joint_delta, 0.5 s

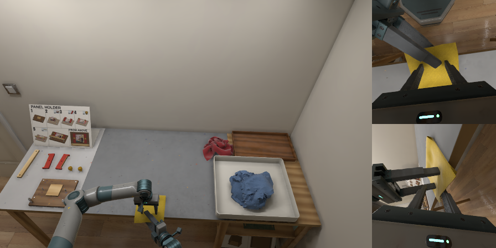R joints -3 13 -26 134 -157 53 -85, 510 4 24, 71 65 -29, -38 -1 -93, 50. L joints 71 16 -78 102 -107 100 -97, 547 -2 16, 0 0 -100, -1 100 0, 70. Torso joints 640. Base. Camera -75 -227 1349, 71 3 -70, 5 -100 2

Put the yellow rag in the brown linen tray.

R496508499494511482494484 L499500499499500499499500 B500500500
